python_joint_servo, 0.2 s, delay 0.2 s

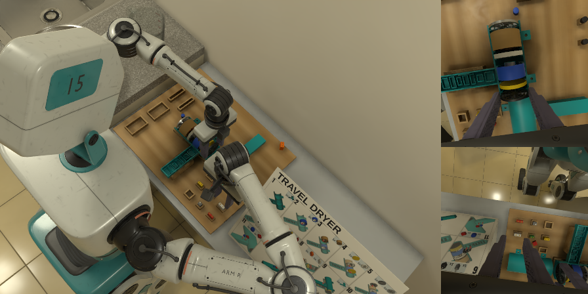R joints 108 62 -91 136 -73 94 -105, 304 -224 157, 0 0 -100, 1 100 0, 34. L joints 97 1 -100 83 99 -81 -11, 424 -60 69, -1 0 -100, 100 -2 -1, 57. Torso joints 362. Base. Camera -56 -466 1279, 37 29 -89, 72 -69 7
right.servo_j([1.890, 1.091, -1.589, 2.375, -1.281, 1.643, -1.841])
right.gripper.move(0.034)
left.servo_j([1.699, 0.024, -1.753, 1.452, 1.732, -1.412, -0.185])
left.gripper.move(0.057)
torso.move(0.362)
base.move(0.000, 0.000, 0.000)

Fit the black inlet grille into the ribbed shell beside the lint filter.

left.servo_j([1.690, 0.028, -1.759, 1.455, 1.724, -1.404, -0.185])
left.gripper.move(0.047)
